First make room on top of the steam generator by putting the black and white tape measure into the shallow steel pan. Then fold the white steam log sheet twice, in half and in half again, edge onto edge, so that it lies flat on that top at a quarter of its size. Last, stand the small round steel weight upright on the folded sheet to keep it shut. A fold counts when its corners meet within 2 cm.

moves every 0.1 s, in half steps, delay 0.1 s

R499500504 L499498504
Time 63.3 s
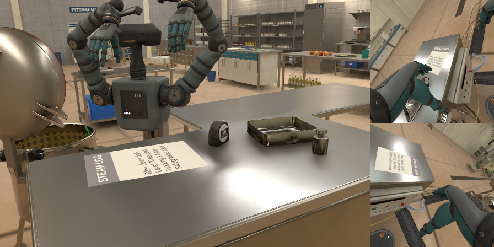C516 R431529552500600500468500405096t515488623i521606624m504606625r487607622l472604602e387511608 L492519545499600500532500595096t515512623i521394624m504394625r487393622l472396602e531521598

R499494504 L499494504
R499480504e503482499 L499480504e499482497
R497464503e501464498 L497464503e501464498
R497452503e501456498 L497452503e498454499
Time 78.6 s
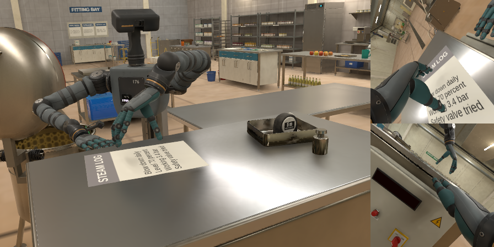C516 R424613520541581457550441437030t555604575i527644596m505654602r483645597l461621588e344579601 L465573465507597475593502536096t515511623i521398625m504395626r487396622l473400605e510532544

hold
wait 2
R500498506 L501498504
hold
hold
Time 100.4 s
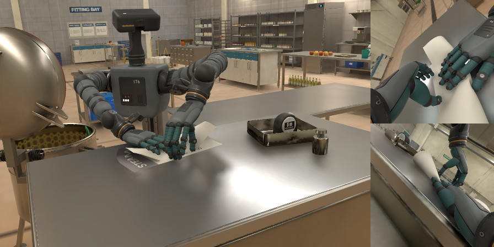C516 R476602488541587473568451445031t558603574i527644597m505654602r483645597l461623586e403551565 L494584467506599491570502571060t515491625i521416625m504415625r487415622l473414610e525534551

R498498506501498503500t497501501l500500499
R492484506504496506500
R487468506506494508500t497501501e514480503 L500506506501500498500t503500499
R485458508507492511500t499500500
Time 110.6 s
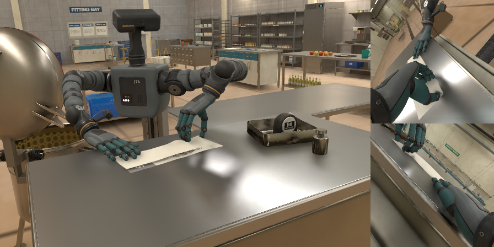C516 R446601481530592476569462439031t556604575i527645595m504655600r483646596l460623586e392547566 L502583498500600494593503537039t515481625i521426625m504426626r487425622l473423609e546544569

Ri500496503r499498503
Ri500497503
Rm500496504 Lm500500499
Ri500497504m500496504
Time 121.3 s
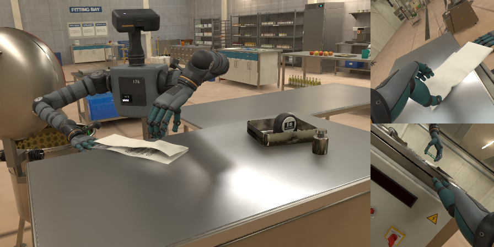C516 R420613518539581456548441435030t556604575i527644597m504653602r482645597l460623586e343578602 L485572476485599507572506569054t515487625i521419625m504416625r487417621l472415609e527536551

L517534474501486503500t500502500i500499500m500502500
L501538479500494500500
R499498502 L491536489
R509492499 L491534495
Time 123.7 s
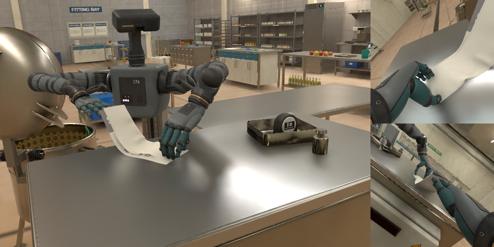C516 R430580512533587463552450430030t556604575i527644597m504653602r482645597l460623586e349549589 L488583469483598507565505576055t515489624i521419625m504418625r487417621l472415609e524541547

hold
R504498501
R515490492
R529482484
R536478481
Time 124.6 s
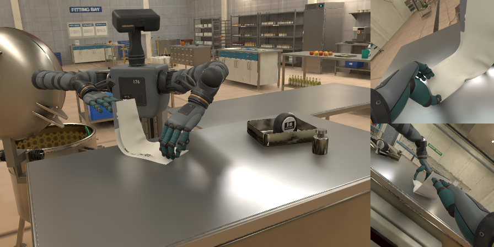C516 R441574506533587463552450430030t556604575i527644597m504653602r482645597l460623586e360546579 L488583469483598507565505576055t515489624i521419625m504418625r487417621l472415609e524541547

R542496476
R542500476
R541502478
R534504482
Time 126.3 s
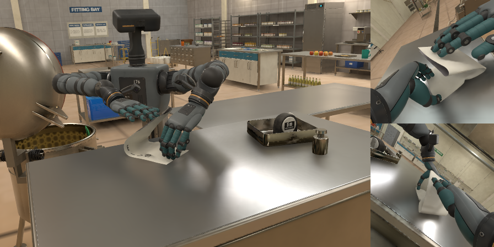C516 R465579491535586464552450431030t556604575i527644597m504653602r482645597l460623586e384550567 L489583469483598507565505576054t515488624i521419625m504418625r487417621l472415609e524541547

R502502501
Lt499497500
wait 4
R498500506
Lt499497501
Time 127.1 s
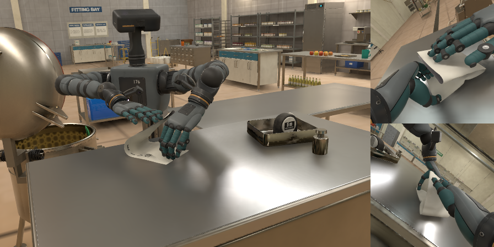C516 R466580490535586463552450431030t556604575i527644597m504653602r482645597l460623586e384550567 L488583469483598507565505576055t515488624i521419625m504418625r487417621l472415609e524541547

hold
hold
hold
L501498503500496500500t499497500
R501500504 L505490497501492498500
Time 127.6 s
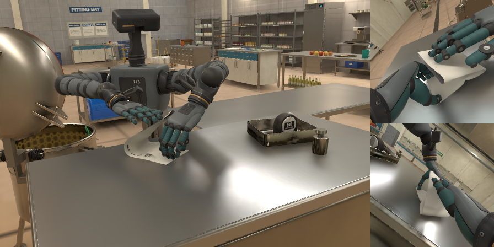C516 R466580490535586463552450431030t556604575i527644597m504653602r482645597l460623586e384551567 L488583469483598507565505576054t515488625i521419625m504418625r487417621l472415609e524541547

R506508500503504503500 L509488492500482494500
R513516498506506506500 L511492491499474491500t501501499
R516522497506506506500 L511498493499478491500t501502499
R516524497506506506500 L510506497500484494500
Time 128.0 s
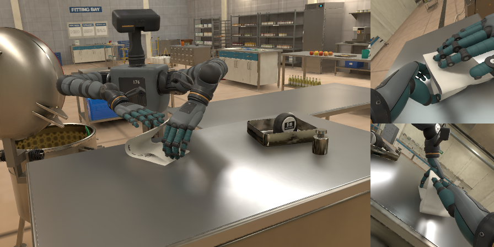C516 R469583489530589466551454427030t556604575i527644597m504653602r482645597l460623586e389550566 L491582466488599506552501586053t515487624i521419625m504418625r487417621l472415609e523538548

R511526498507506504500 L503512499501490496500t500502500
R508524496507506504500 L499514504
R507522498505506504500e529520495
R506522500505504504500e530524493
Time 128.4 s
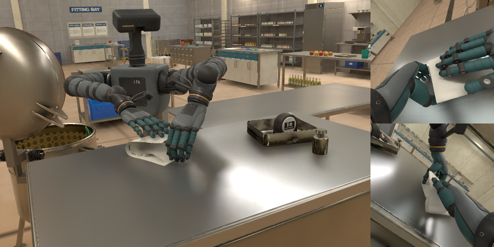C516 R471588487526591469550460423030t556604575i527644597m504653602r482645597l460623586e395553565 L492584465489599505548501588054t515488624i521419625m504419625r487417621l472415609e523538548

R506524500505504504500 Lm500499501
R504520499505504504500
R501512503
Lm500498501
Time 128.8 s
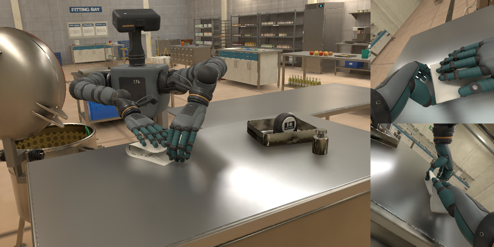C516 R472593486523593472549464420030t556604575i527644597m504653602r482645597l460623586e399555564 L492584465489599505548501588054t515488624i521419625m504419625r487417621l472415609e523538548

hold
hold
L501498504
R499500504 L503486503m500498502
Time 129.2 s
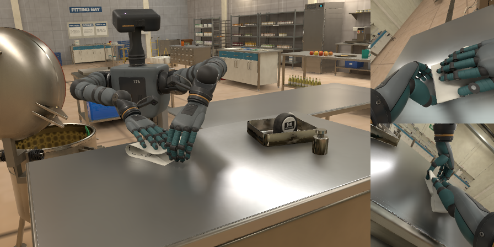C516 R472593486523593472549464420030t556604575i527644597m504653602r482645597l460623586e399555564 L492583465489599505548501588055t515488624i521419625m504418625r487417621l472415609e523538548

R499508504 L506472502
R501516504 L506462502m500501500
R500516506 L503462503m500501499
R498514506 L498468506m500501499
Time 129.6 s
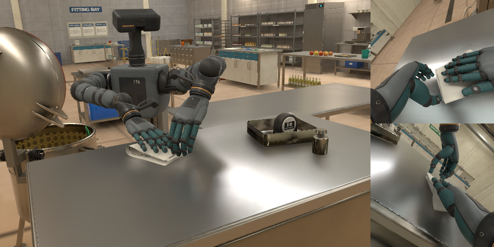C516 R472596486523593472549464420030t556604575i527644597m504653602r482645597l460623586e399556564 L494577464489599506548500588055t515489624i521419625m504418626r487417621l472415609e520536547

R498514506 L496482507
R498512506 L498494506
R498508506
hold
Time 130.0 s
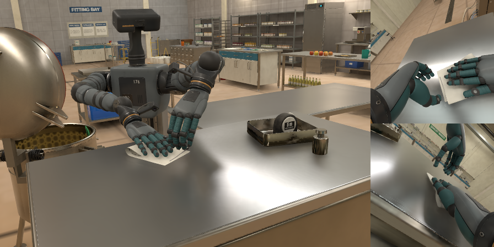C516 R472599486523593472549464420030t556604575i527644597m504653602r482645597l460623586e399558564 L494575464489599506548500588055t515489624i521419625m504418625r487417621l472415609e519535547

R498500506
Rt499500500
L496502507499500497500
L490512505491502489500
L485522506484504478500
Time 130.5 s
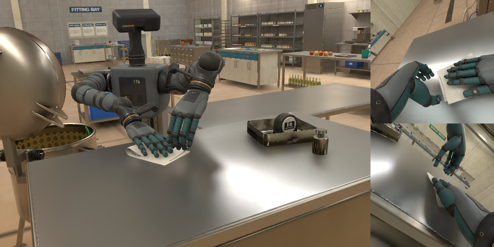C516 R472599486523593472549464420029t555604574i527644597m504653602r482645597l460623586e399558564 L493575464491599505548500588055t515489624i521419625m504418625r487417621l472415609e520535547

L483526507482506477500
Rt501500500 L484524505486506480500
L490520505491502489500
L494516504497500495500
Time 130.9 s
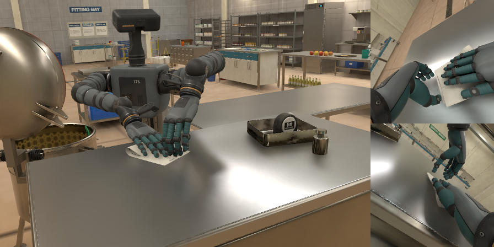C516 R472599486523593472549464420029t555604574i527644597m504653602r482645597l460623586e399558564 L491581463507600494552502586055t515489624i521419625m504418625r487417621l472415609e522533549

L498516506
L498516506
hold
hold
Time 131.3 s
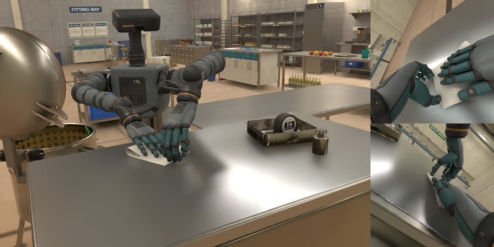C516 R472599486523593472549464420029t556604574i527644597m504653602r482645597l460623586e399558564 L491584463508599493552502586055t514489624i521419625m504418625r487417621l472415609e523534549

hold
R499496502500506500500
R501494498498512499500e515506499 Li501499501
R499496496497512501500 Lt501499501
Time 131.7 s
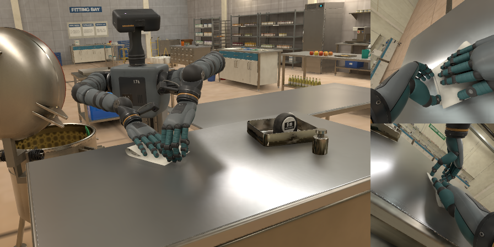C516 R473598485522593471546464419029t556604574i527644597m504653602r482645597l460623586e401558564 L491584463508599493552501586055t514489624i521419625m504418625r487417621l472415609e522534549

R501498498500510500500e519512500 Le496506494
R500498500500506500500 Lt501499500
Li500499500
hold
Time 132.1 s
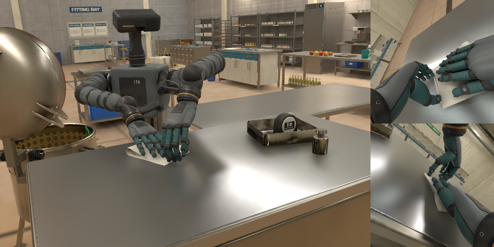C516 R473598484520593470541464416029t556604574i527644597m504653602r482645597l460623586e402559564 L491584463508599493552502586055t515488625i521419626m504418625r487417621l472415609e522534549

hold
L501500504t501499500
L501494504t502502500i500496499m500497500r500498500l500498500
L498486499499502497500t501509500i500489499m500492500r500492500l500494499
L497480497499504497500t500511500i500488499m500490500r500490500l500492498
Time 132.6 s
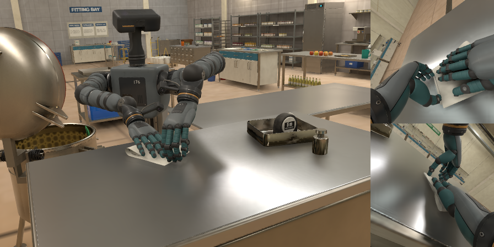C516 R473598484520593470541464416029t556604574i527644597m504653602r482645597l460623586e402559564 L491583463508599493552501585057t516489624i521416625m504417625r487416621l472414609e522534549

L496484501i500493500
Lt499504500m500496500
Ll500498500
L501500504
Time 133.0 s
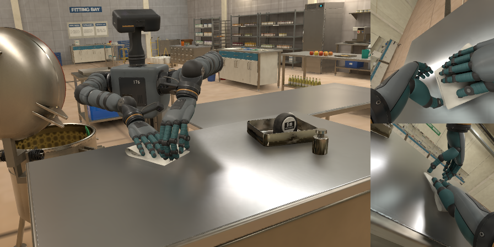C516 R473598484520593469541464416029t556604574i527644597m504653602r482645597l460623586e402559564 L491581462509599493553501585077t515499624i521407625m504408625r487407621l472407607e521533548

L498504506
L497506508
L498508506
L498512506
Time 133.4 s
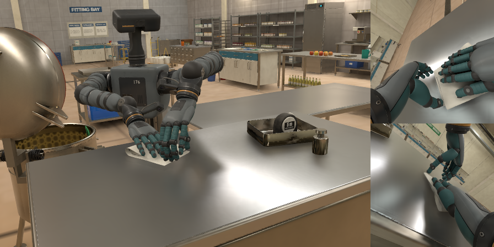C516 R473598484520593469541464416029t556604574i527644597m504653602r482645597l460623586e402559564 L491582462509599493553501585077t515499624i521407625m504407625r487407621l472406607e521534548

L498514506
L498512506
L498506506
hold
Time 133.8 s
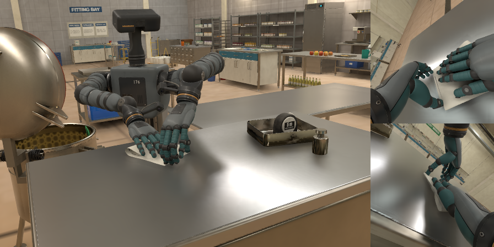C516 R473598484520593469541464416029t556604574i527644597m504653602r482645597l460623586e402559564 L490584462509599493553501585077t514500624i521407625m504407625r487407621l472406607e521534548

hold
R497500503499500502500
R495502503499500504500 Lt501499500
R495502503498500506500
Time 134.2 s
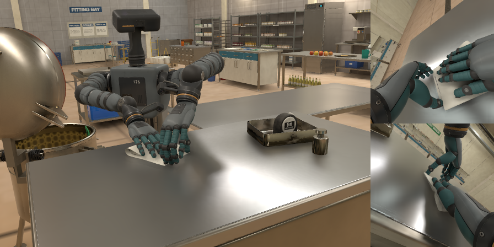C516 R472598484519593469542464417029t556604574i527644597m504653602r482645597l460623586e403559564 L490584462509599493553501585077t514500624i521407625m504407625r487407621l472406607e521534548

R495502503 Li500501501
R493502502499502502500 Lt502499500
R492502499499502502500
R492500497t499500500
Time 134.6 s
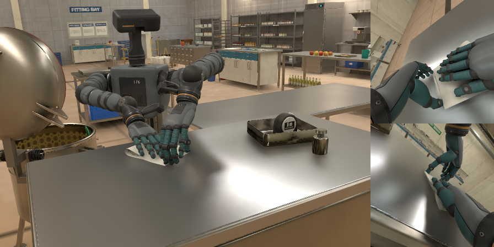C516 R471599483516593468542464417029t556604574i527644597m504653602r482645597l460623586e403559564 L490584462508599493553502585077t515499624i521407626m504407625r487407621l472406607e521535548

R492500497
R492500499500502500500 Li500501500
R492500499
Lt501499501i500501499
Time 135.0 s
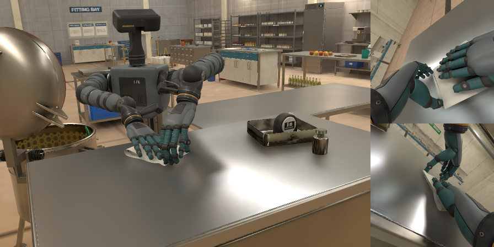C516 R470599482516593468542464416030t555604574i527644597m504653602r482645597l460623586e403559564 L490584462508599493553502585077t515500624i521407626m504407625r487407621l472406607e521535548

hold
hold
Lt501498500i500499500
hold
hold
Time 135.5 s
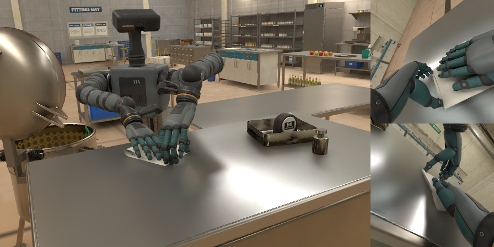C516 R470599481516593468541465416029t555604574i527644597m504653602r482645597l460623586e403559564 L490584462509599493553501585077t515499625i521408625m504407625r487407621l472406607e521534548

hold
hold
R502490507503500492500
R507482511506500487500
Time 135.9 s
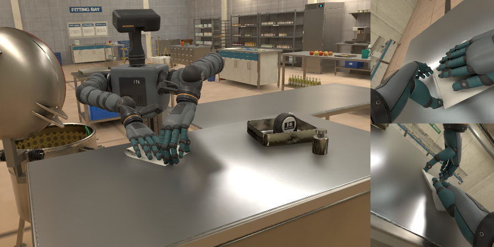C516 R471598482518593469541464416029t555604574i527644597m504653602r482645597l460623586e403559564 L490584462509599493553501585077t515499624i521408625m504407625r487407621l472406607e521535548

R509482516507500485500
R513484519504498489500
R515490524503498492500
R518492527501498496500 Li500499501
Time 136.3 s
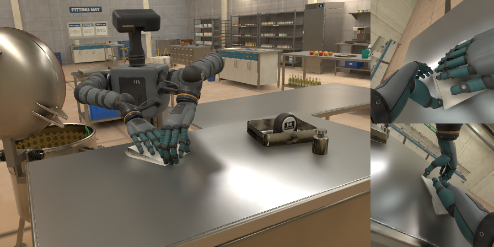C516 R474595485526593473539464415029t555604574i527644597m504653602r482645597l460623586e401558564 L490584462509599493553501585077t515499624i521408625m504407625r487407621l472406607e521535548

R518494529501496498500
R514496526499496502500
R506502515492498510500
R498508506485500518500
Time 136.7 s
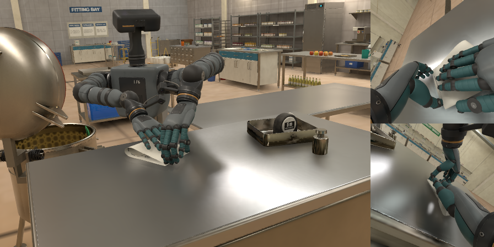C516 R477594489524593471541464417029t555604574i527644597m504653602r482645597l460623586e401557564 L490584462508599493553502585076t515499624i521408626m504407625r487407621l472406607e521535548

R494510500484500522500 Li500499499
R492508499485500520500
R494504500490500511500 Lt500499500
hold
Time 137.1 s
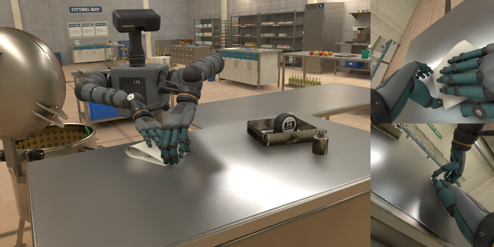C516 R476596488512592462546461420029t555604574i527644597m504653602r482645597l460623586e403556564 L490584462509599493553501585077t515499624i521407625m504407625r487407621l472406607e521535548

hold
R495506503494500511500e513512500 Li500499500e497506495
R494512500490502522500e519518500
R494512498492502518500e522512499
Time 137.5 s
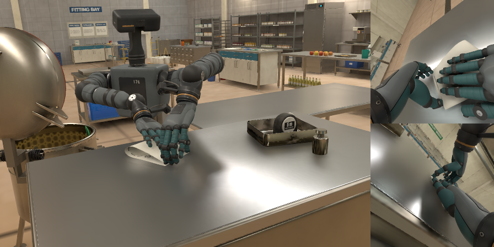C516 R475598487504591458549462422030t555604574i527644597m504653602r482645597l460623586e404558564 L490584462509599493553501585077t515499624i521407625m504407625r487407621l472406607e521535548

R492504497495502509500e513504500
R492500497e509502499
R493500496499500502500e508502501 Lt500499501
R495500496e508504501
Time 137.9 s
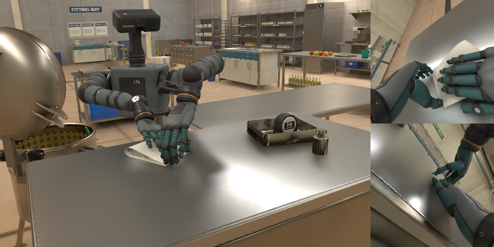C516 R474598486499590456550462422030t555604574i527644597m504653602r482645597l460623586e406558564 L490584462509599493553501585077t515499624i521406625m504407625r487407621l472406607e521535548

R494500498 Li500501500
R494500498
R495498496 Lt500497500i500503500m500501499r500504500l500503501
Lt501490501i500506501m500503500r500505500l501504502
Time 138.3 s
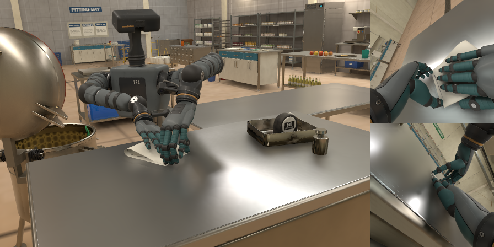C516 R473598484499590456550462422030t555604574i527644597m504653602r482645597l460623586e406559564 L490584462509599493553501585077t515499625i521407625m504407625r487408621l472407608e521535548

Lt501483500i500509501m500505500
Lt501485500r500503500l500503501
R497500503 L499508504t501492500i500504500r500503500l500502500
Li500504500m500502500r500505500l500503500
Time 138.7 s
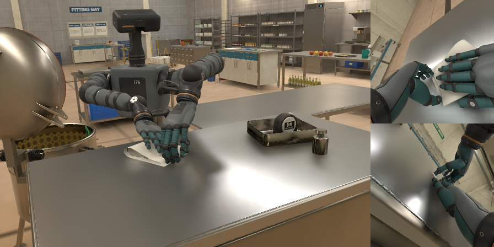C516 R473598484499590456550462422030t555604574i527644597m504653602r482645597l460623586e406559564 L491584462509599493553501585062t514490625i521413626m504412625r487413621l473413610e521535548

Lt501498500m500502500r500505500l500503499
R497500503 Lt501500500i500502500l499501499
R495500503 Lt501500500i500501500
Lt501500500
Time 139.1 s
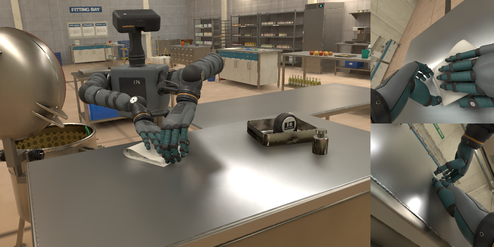C516 R473598484499590456550462422030t555604574i527644597m504653602r482645597l460623586e406559564 L490584462509599493553502585062t514492625i521414626m504414625r487418621l473417610e521535548

R497500503 Lt501501500
R499500504
Lr500501500l500501500
hold
Li500499500
L503498505r500499500l500498500
L505488504503500503500t501501500m500499500r500496500l500496500
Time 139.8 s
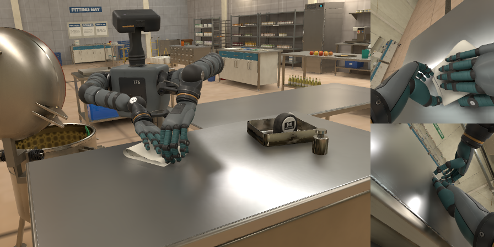C516 R472599484499590456550462422030t555604574i527644597m504653602r482645597l460623586e406559564 L490584462509599493553501585063t514492625i521414626m504414625r487419621l472417609e521535548

Rt501500500 L506472500507500511500i500499500r500494500l501496500
L510464497511500518500
Rt499500500 L510464497514500522500r500497500l500499500
Rt500500501 L509468499512500521500l500498500
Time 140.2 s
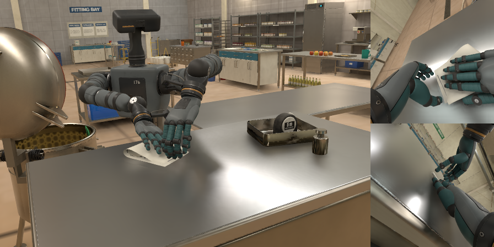C516 R473599484500590456550462422029t556604574i527644597m504653602r482645597l460623586e406559564 L493578460499600500553501585065t515493625i521413626m504413625r487413621l473413609e516537545

L503480503506500513500l499498500
Rt501500500 Ll500498500
L497500509500500500500
hold
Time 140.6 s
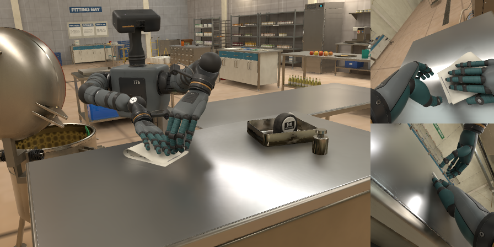C516 R472599484499590456550462422029t556604574i527644597m504653602r482645597l460623586e406559564 L493575460491599504553501585065t515493625i521413626m504413625r487412621l472411609e513538543

Rt501500500
hold
Rt499500500 L497500509
Rt497501500
Rt499500500
